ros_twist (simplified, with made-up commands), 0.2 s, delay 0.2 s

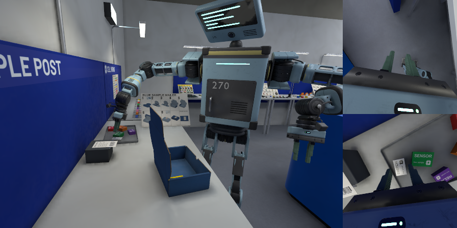R 307 -643 89, 12 -22 -97, -90 -44 -1, 45. L 328 323 139, 27 -1 -96, -1 -100 0, 30. Base. Camera 1091 87 460, -89 -39 -25, -41 91 3

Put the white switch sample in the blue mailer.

right_twist: {linear: {x: 0.028, y: -0.013, z: -0.130}, angular: {x: 0.00, y: 0.00, z: -0.04}}
right_gripper: {position: 0.045}
left_twist: {linear: {x: 0.000, y: 0.000, z: 0.000}, angular: {x: 0.00, y: 0.00, z: 0.00}}
left_gripper: {position: 0.030}
cmd_vel: {linear: {x: 0.000, y: 0.000}, angular: {z: 0.00}}
